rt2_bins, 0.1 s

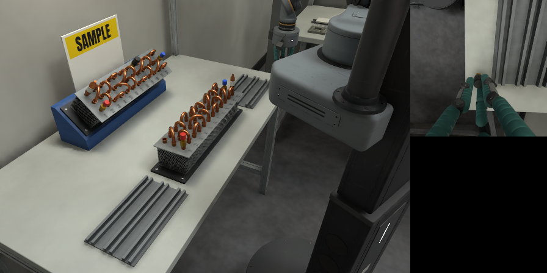R 523 -342 58, -1 0 -100, 34 94 -1, 19. Base. Camera -292 692 678, 64 -49 -60, -61 -79 0

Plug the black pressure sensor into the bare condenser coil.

0 128 130 137 128 128 128 255 128 128 128
